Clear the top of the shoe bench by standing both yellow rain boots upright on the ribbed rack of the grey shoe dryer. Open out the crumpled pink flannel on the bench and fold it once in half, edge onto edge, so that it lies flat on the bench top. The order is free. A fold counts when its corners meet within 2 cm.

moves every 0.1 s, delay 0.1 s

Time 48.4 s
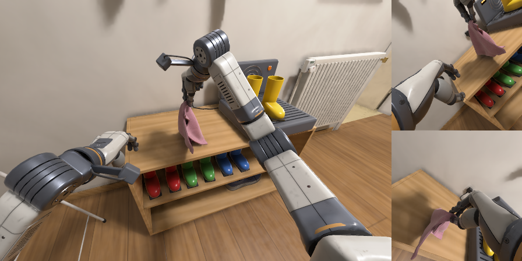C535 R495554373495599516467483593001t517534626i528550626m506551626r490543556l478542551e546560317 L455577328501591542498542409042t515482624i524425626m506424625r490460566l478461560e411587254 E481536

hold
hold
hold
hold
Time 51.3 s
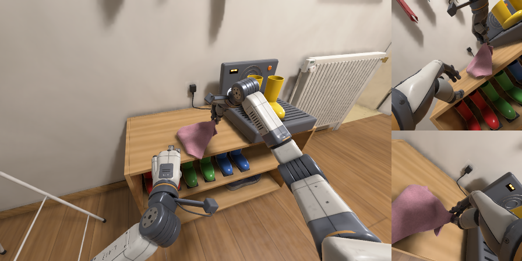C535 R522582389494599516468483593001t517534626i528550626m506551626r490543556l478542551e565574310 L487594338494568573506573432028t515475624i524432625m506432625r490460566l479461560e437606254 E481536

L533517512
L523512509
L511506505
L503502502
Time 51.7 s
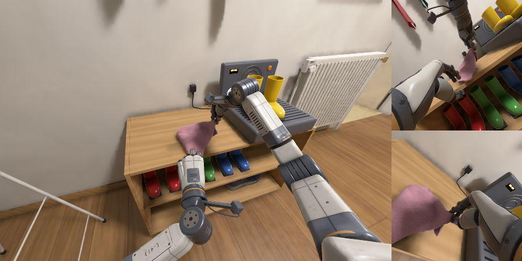C535 R522582389495599516468483593001t517534626i528550626m506551626r490543556l478542551e565574310 L502601344492564576506576436027t515474625i524432625m506432625r490460566l479461560e450607257 E481536

hold
hold
hold
hold
L506504507e502494508
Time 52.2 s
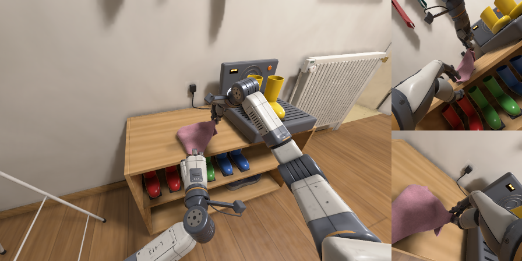C535 R522582389494599516468483593001t517534626i528550626m506551626r490543556l478542551e565574310 L503602344493565576506576436027t515474625i524432625m506432625r490460566l479461560e450607257 E481536

L511507515e505489517
L510505520e505485520
L506502521e504484519
L503497517e501486515
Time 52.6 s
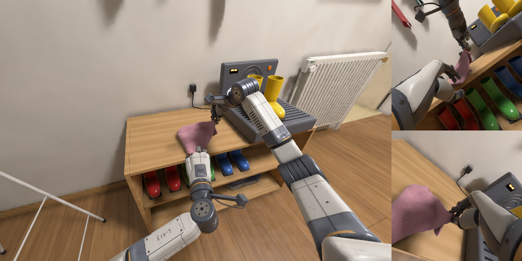C535 R522582389495599516468483593001t517534626i528550626m506551626r490543556l478542551e565574310 L506604351492565576506576436027t515474625i524432625m506432625r490460566l479461560e452603263 E481536

L501494510e499490511
L500495504e498494506
hold
hold
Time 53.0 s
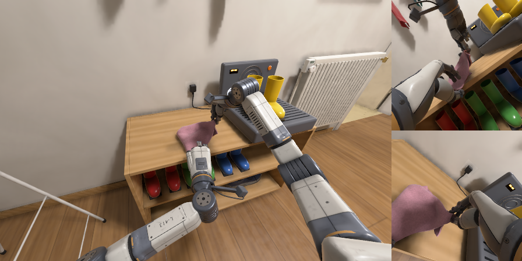C535 R522582389495599516468483593001t517534626i528550626m506551626r490543556l478542551e565574310 L507602355493565576506576436027t515474625i524432625m506432625r490460566l479461560e452598268 E481536

hold
Lt500494500i500504501m500504501
hold
Lt500494500i500505500m500505500
Lt500495500i500507500m500506500
Lt500495500i500507500m500506500
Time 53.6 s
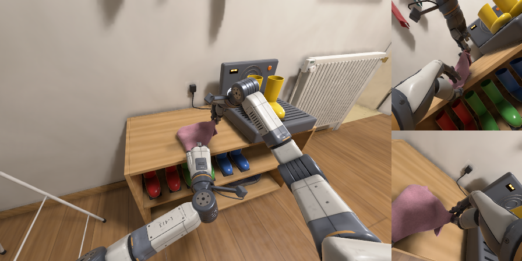C535 R522582389494599516468483593001t517534626i528550626m506551626r490543556l478542551e565574310 L506602355493565576506576436018t515469625i524436626m506436626r490460566l479461560e452598268 E481536

Lt500495500i500506500m500506500
Lt500495499i500507499m500506499
Lt500495500i500507500m500506500
Lt500495500i500506500m500505500
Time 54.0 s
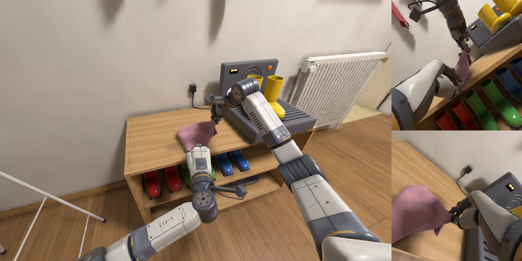C535 R522582389494599516468483593001t517534626i528550626m506551626r490543556l478542551e565574310 L506602355493565576506576436004t515463625i524444626m506443626r490460566l479461560e452598268 E481536

Li500507499m500505500
Lt500492499i499507498m500506499
Lm500507499
Lt500492499
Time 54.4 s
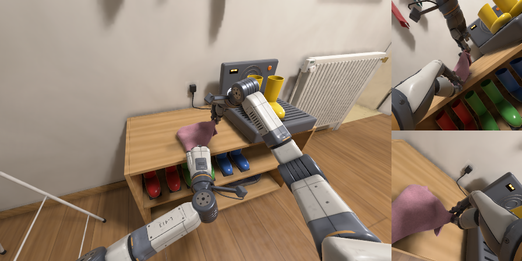C535 R522582389494599516468483593001t517534626i528550626m506551626r490543556l478542551e565574310 L506602355493565576506576436000t515461625i524451625m506448626r490460566l479461560e452598268 E481536

Lt501485495i498505498m499508496r500500498l500500499
Lt503473489i496511496m498513492r500500497l501500497
Lt504464482i495515493m498518489
L499496500499500500500i495514493r500500497l501499497
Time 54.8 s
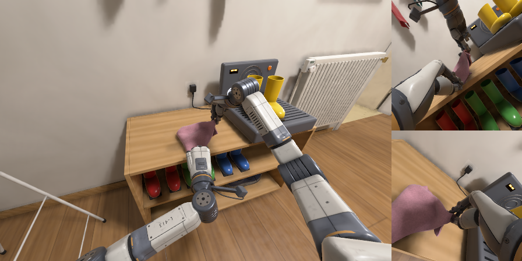C535 R522582389494599516468483593001t517534626i528550626m506551626r490543556l478542551e565574310 L506602355493565576506576436000t515459625i523454624m507449627r490460565l479461559e452598268 E481536

L496490500497500500500r500500497l501500497e492490508
L492484500495500499500r500500497e487483514
L490480500493500499500r500500497l500500498e486479515
L491479500492500500500r500500497l500500498e488478515
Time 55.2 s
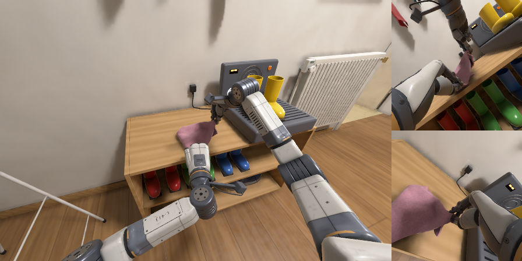C535 R522583389494599516468483593001t517534626i528550626m506551626r490543556l478542551e565574310 L505598355493568573506574433000t514457625i523454624m506450626r490460561l479461555e449595271 E481536

L492482500493500500500l500500498e489478513
L494489500496500500500r500499498l500499498e492484509
L498494500
L500499500499500500500r500499498l500499499
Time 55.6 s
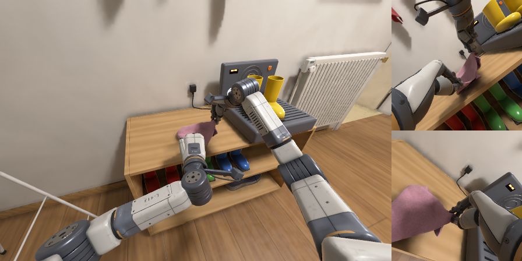C535 R522583389494599516468483593001t517534626i528550626m506551626r490543556l478542551e565574310 L502591354494574567507567426000t514457625i523454624m506450626r490460558l479460553e444586276 E481536

Lr499499499l500499499
hold
R498495498500499500500 L496495500499500500500r499499499l500499499
R494486495500497500500 L490485500497501500500r500498499
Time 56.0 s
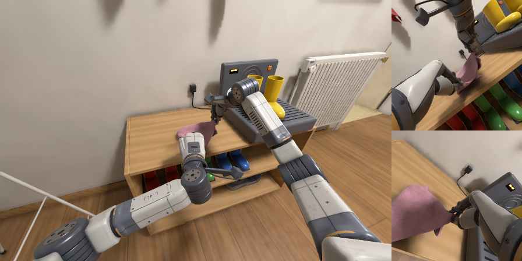C535 R522583389495599516468483593001t517534626i528550626m506551626r490543556l478542551e565574310 L501591354494575566507567426000t514457625i523454624m506450626r490459557l478459552e444586276 E481536

R490475492500495500500 L481472500494501500500
R486466489500494500500 L474461500491502500500e481476507
R483461486500493500500 L470455499489502500500e479470508
R483460485500492500500 L469454499489502500500e482468507
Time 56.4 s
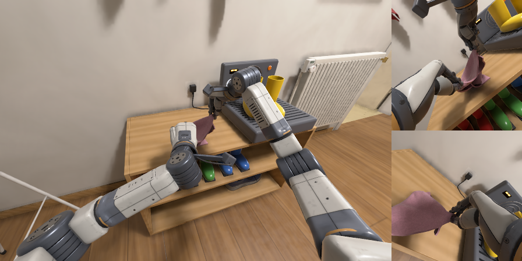C535 R518573385493598516462483591001t517534626i528550626m506551626r490543556l478542551e563570312 L494580354495580560505560420000t514457625i523454624m506450626r490457556l478458551e438580278 E481536

R483458485500492500500 L469453499489503500500
R483459486499493500500 L469454499488503500500t505469484
R483460483499492500500 L468454497488502500500
R483462477500492500500 L468456492488503500500e481455498
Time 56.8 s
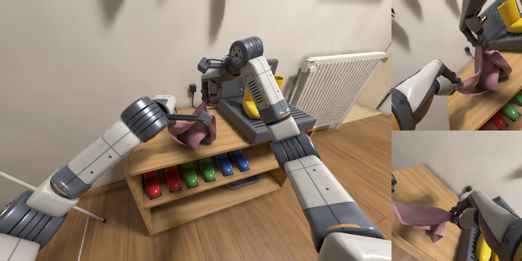C535 R511555379492599515452483586001t517534626i528550626m506551626r490543556l478542551e557560316 L481560353498589546502546411000t514456624i523454624m506450626r490457556l478458551e432566280 E481536

R483468468500492500500 L469462484489503500500
R484474459500492501500e500488500 L468468474489502499500e476463487
R487482453500493501500e512490499 L472477467489502499500
R489490449500494500500e519490496 L475484463490502500500
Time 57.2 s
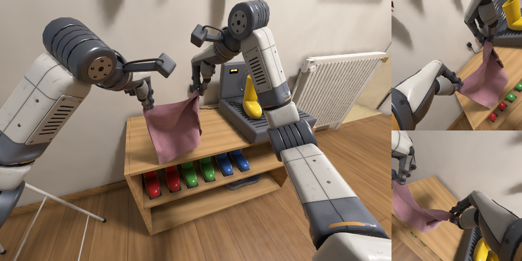C535 R504541365490598514442483579001t518534626i528550626m506550626r490543556l478542551e554552317 L467543345500595530498530405000t514456624i523454624m506450626r490457556l478458551e423549278 E481536

R491496454499495500500e520490495 L480491466492502500500e482488486
R494498463498496500500e516490496 L484494473494502500500e482485484
R496499477498497500500e510493497 L490497484495501500500e487490488
L496499493e495495495
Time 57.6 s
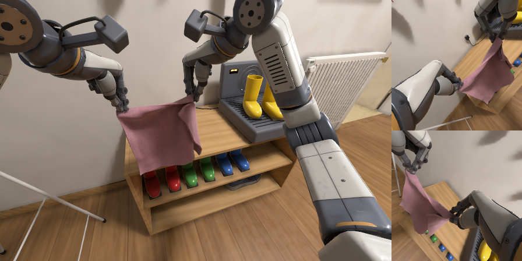C535 R500538345489598514436482575001t518534626i528550626m506550626r490543556l478542551e562548315 L458538330501598519495519402000t514456624i523454624m506450626r490457556l478458551e414542271 E481536

hold
hold
R500501500
hold
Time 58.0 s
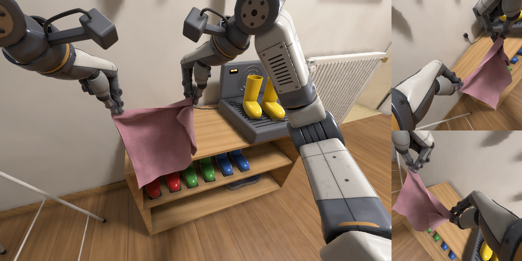C535 R499538343489599513435483574001t518534626i528550626m506550626r490543556l478542551e563547315 L457538328501599517495517402000t514456624i523454624m506450626r490457556l478458551e413541270 E481536

hold
hold
hold
hold
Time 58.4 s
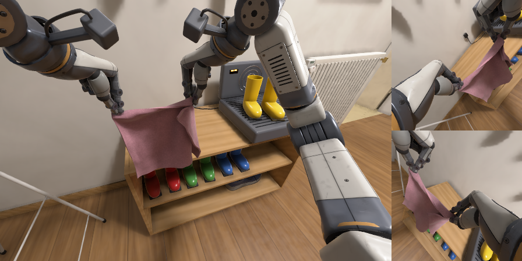C535 R499538343489599512435483574001t518534626i528550626m506550626r490543556l478542551e563547315 L457538328501599517495517402000t514456624i523454624m506450626r490457556l478458551e413541270 E481536

hold
hold
hold
hold
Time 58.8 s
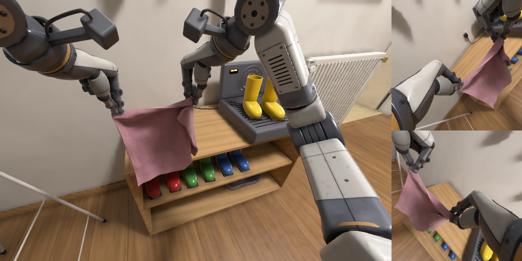C535 R499538343489599512435483574001t518534626i528550626m506550626r490543556l478542551e563547315 L457538328501599517495517402000t514456624i523454624m506450626r490457556l478458551e413541270 E481536

hold
hold
hold
hold
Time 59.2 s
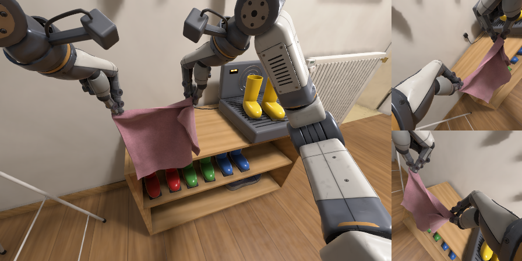C535 R499538343489599512435483574001t518534626i528550626m506550626r490543556l478542551e563547315 L457538328501599517495517402000t514456624i523454624m506450626r490457556l478458551e413541270 E481536

hold
hold
hold
hold
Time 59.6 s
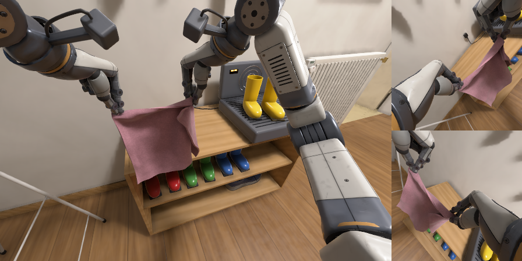C535 R499538343489599512435483574001t518534626i528550626m506550626r490543556l478542551e563547315 L457538328501599517495517402000t514456624i523454624m506450626r490457556l478458551e413541270 E481536

hold
hold
hold
hold
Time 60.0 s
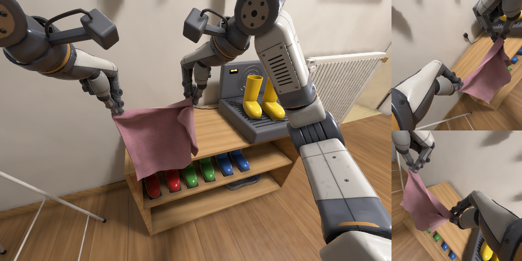C535 R499538343489599512435483574001t518534626i528550626m506550626r490543556l478542551e563547315 L457538328501599517495517402000t514456624i523454624m506450626r490457556l478458551e413541270 E481536

hold
hold
hold
hold
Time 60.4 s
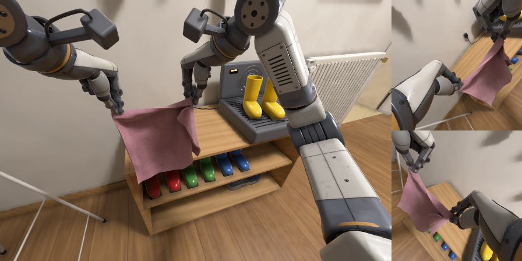C535 R499538343489599512435483574001t518534626i528550626m506550626r490543556l478542551e563547315 L457538328501599517495517402000t514456624i523454624m506450626r490457556l478458551e413541270 E481536

hold
hold
R501511498501501500500e511504497 L501512498500499500500e493502494
R502525496501502500500e519511495 L501526496500497500500e488507490
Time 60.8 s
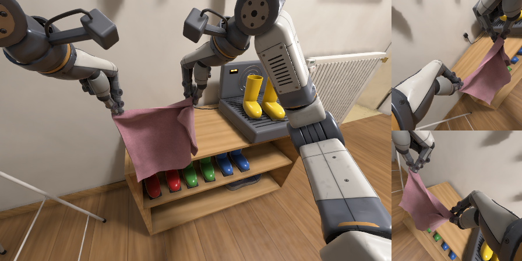C535 R499538343489599512435483574001t518534626i528550626m506550626r490543556l478542551e563547315 L457538328501599517495517402000t514456624i523454624m506450626r490457556l478458551e413541270 E481536

R502540494500503500500 L502540494500496500500
R502550494500504501500 L502550494500496500500
R502554496500503501500 L501554496501497500500
R501555499501502501500 L500555499502498500500
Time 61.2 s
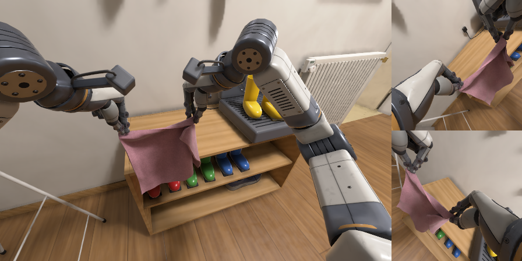C535 R500554341489598514439482577001t518534626i528550626m506550626r490543556l478542551e571556312 L458554326500599517501517401000t514456624i524454624m506450626r490457556l478458551e408548266 E481536

R498554505502501501500 L499554504503499500500
R496551511503500502500 L497550510503500500500
R493542522504500503500 L493541521505501500500
R491533531506500504500 L489532531507501500500
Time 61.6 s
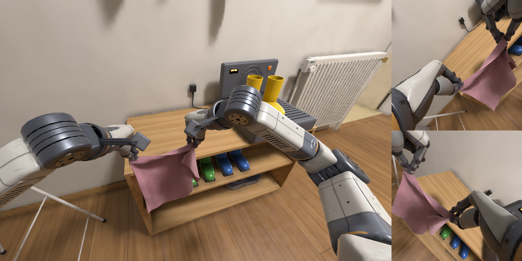C535 R499577343487598517441479578001t518534626i528550626m506550626r490543556l478542551e579568306 L457577328499598521502521402000t514456624i524454624m506450626r490457556l478458551e405563261 E481536

R488524537506500505500 L487525536508500500500
R487519539506500505500 L486520539507500500500
R487516540506500504500 L486516540506500500500
R487514540505500503500 L486514540506500500500
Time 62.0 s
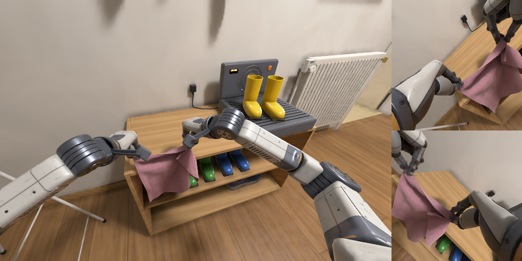C535 R494588358481595524442469576001t518534626i528550626m506550626r490543556l478542551e576576305 L452588343499595530502530405000t514456624i524454624m506450626r490457556l478458551e406570259 E481536

R487512540504500502500 L486511539505500500500
R487510540503500502500 L487510540504500500500
R487509540503500502500 L487510540504500500500
R487509538503500502500 L487509538504500500500
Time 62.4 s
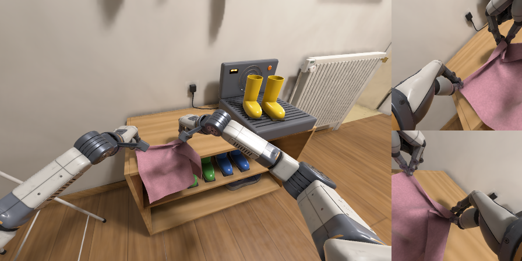C535 R488594375478593529443464574001t518535625i528550626m506550626r490543556l478542551e567578308 L446594361499593536502536407000t514456624i524454624m506450626r490457556l478458551e411573264 E481536

R488507534503500502500 L488507534
R491505526 L491505526502499500500
R495502515 L495502515502499500500
hold
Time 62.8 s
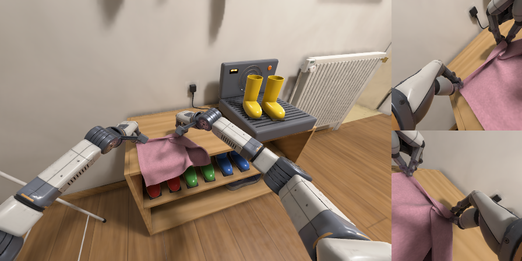C535 R483598390476592531444461573001t518535625i528550626m506550626r490543556l478542551e556577311 L441598375499592539502539408000t514456624i524454624m506450626r490457556l478458551e418573270 E481536

hold
hold
R500500501501501500500
hold
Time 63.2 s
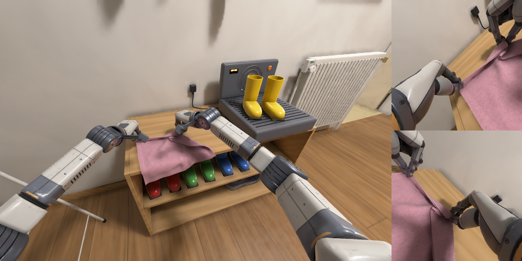C535 R483598391476592532444460573001t518535625i528550626m506550626r490543556l478542551e555577312 L440598376499592540502540408000t514456624i524454624m506450626r490457556l478458551e418573270 E481536

hold
hold
hold
hold
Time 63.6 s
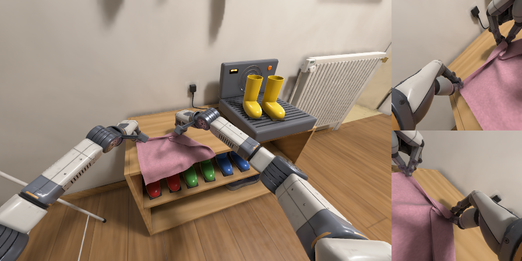C535 R483598391476592532445460573001t518535625i528550626m506550626r490543556l478542551e555577311 L440598376499592540502540409000t514456624i524454624m506450626r490457556l478458551e418573270 E481536

hold
hold
hold
hold
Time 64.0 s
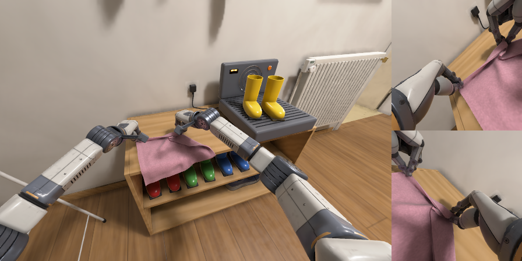C535 R483598391476592532445460573001t518535625i528550626m506550626r490543556l478542551e555577311 L440598376499592540502540409000t514456624i524454624m506450626r490457556l478458551e418573270 E481536

hold
hold
hold
hold
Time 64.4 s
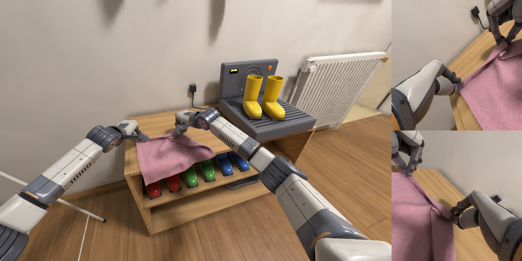C535 R483598391476592532445460573001t518535625i528550626m506550626r490543556l478542551e555577311 L440598376499592540502540409000t514456624i524454624m506450626r490457556l478458551e418573270 E481536

Rt501535484
R500499500t500524490i494491496m499493494r500499502l500499501
Rt498505497i496506500m500508499r500498507l501498505
Rt498492499i497515500m500514499r500499506l500499505
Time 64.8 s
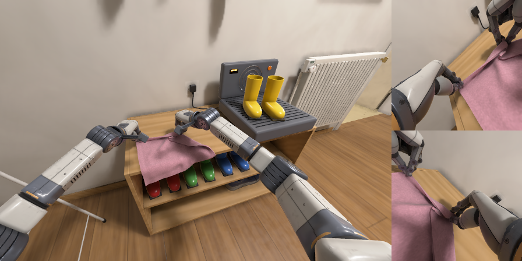C535 R483598391476592532445460573001t518535625i528551626m506551626r490543556l478541551e555577312 L440598376499592540502540409000t514456624i524454624m506450626r490457556l478458551e418573270 E481536

Rt498489500i498515500m501517500r500499504l500499504
Rt499488500i498514498m500514500r500500502
Rt499495500i499506499m500506500r500500502l500500502
Rt500499500i499501499m500500501r500500502
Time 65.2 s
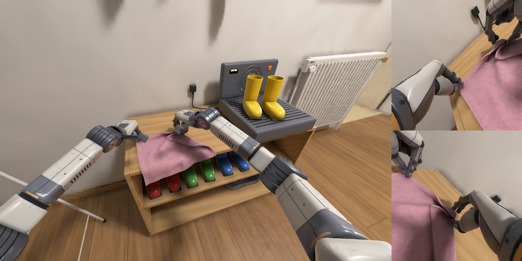C535 R483598391476592532445460573027t515526624i524568626m506568625r490541562l478540556e555577312 L440598376499592540502540409000t514456624i524454624m506450626r490457556l478458551e418573270 E481536

Rt500501500m500498500r500500502l501500502
Rt501506499i500501500m500499499r500499502
Rt501510498i500498500m500498499r500499499l501500499
Rt501511498m500498499r500500497l500500497
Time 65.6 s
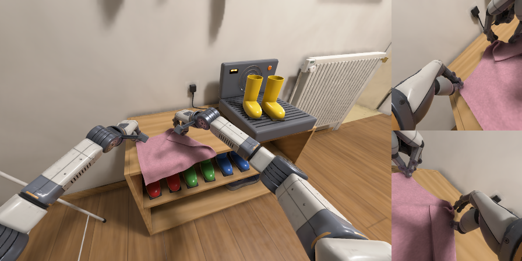C535 R483598391476592532445460573027t515526624i523569625m506568625r490541565l479540559e555577312 L440598376499592540502540409000t514456624i524454624m506450626r490457556l478458551e418573270 E481536

R500498500t500509498i500497499m500497499l501500497
R500491500t499492502i500500501m500501501r500500502l500500502
R499484500499501500500i500501501r500500502l500500502
R497485498498506500500
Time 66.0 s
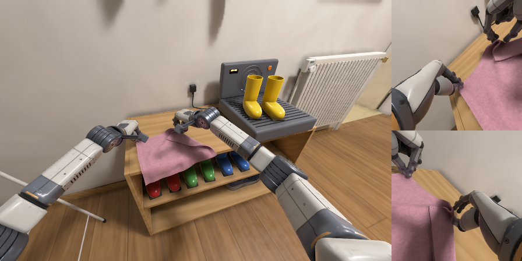C535 R483596391476592532445460573016t515536623i523567625m506566624r490541563l479540556e555577312 L440598376499592540502540409000t514456624i524454624m506450626r490457556l478458551e418573270 E481536

R494490496497512500500r500500502l500500501
R493495496497516500500
R493498496497517500500
R493500495496517499500
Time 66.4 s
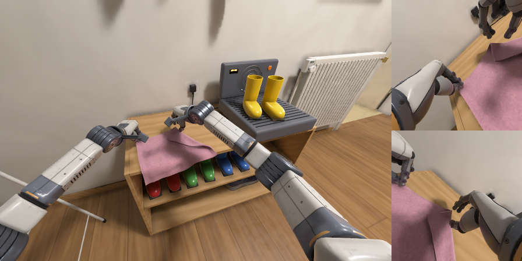C535 R481592390481593532457463582027t515526625i523568626m506568625r490540566l479540559e551575313 L440598376499592540502540409000t514456624i524454624m506450626r490457556l478458551e418573270 E481536

R492500495496518499500
R493499496497518499500
R493500496497518499500
R493500495496518499500
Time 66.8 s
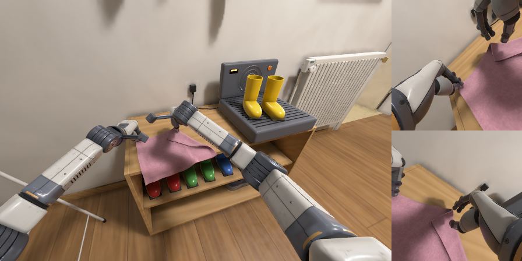C535 R479592388490595530480468593027t515526625i523568626m506568625r490540566l479540559e543575313 L440598376499592540502540409000t514456624i524454624m506450626r490457556l478458551e418573270 E481536

R493500495496517499500
R493500496496517499500
R493500496496518500500
R493500496496518500500
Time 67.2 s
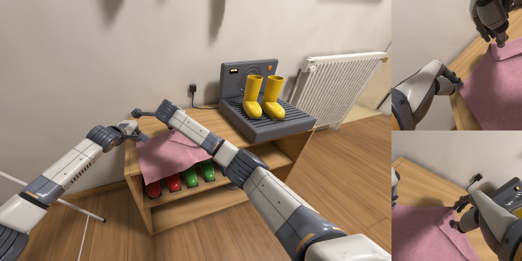C535 R476592386498597526505474597027t515526625i523568626m506568625r490540566l479540559e531572313 L440598376499592540502540408000t514456624i524454624m506450626r490457556l478458551e418573270 E481536

R493500496496517499500e471481495
R493499496497517499500e470477494
R495499497497516499500e470474492
R495500497497513500500e474476490
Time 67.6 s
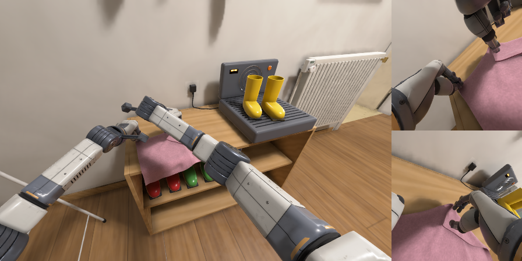C535 R473592384505598520530480593027t515526625i523568626m506568625r490540566l479540559e518564311 L440598376499592540502540409000t514456624i524454624m506450626r490457556l478458551e418573270 E481536

R497499498498509500500
R499499499
R500499500500501500500
hold
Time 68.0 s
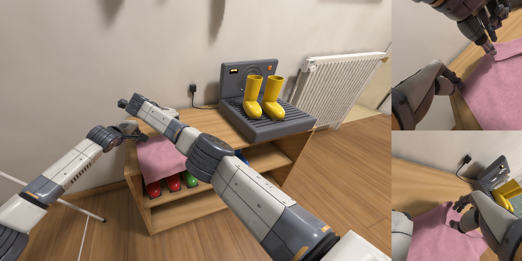C535 R472592382508599515542483589027t515526625i523568626m506568625r490540566l479540559e509556307 L440598376499592540502540409000t514456624i524454624m506450626r490457556l478458551e418573270 E481536

hold
R499507494500501500500
R499514490500502500500
R500516492e509511503
